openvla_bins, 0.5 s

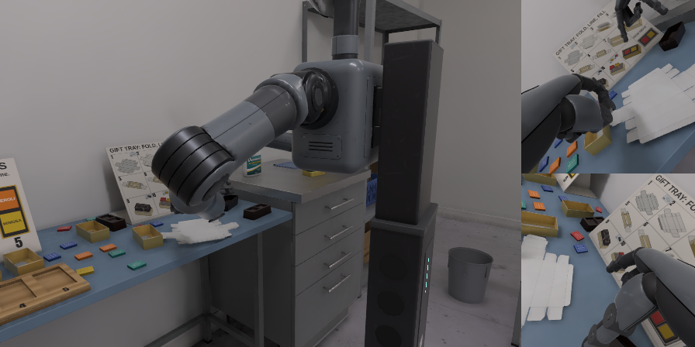R -179 32 1288, 2 100 7, -100 1 9, 71, tips 17 -13 122, 29 105 124, 6 44 75, -13 40 67. L -218 133 1014, -17 86 48, 49 50 -72, 0, tips 35 -77 95, 30 -110 120, 6 -40 64, -13 -37 59. Base. Camera 1229, -2 -98 -21

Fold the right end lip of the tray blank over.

108 188 56 145 82 122 189 128 128 128 128 128 128 128 128 128 128 128 128 128 128 128 128 128 128 0 128 128 128 128 128 128 128 128 128 128 128 128 128 128 128
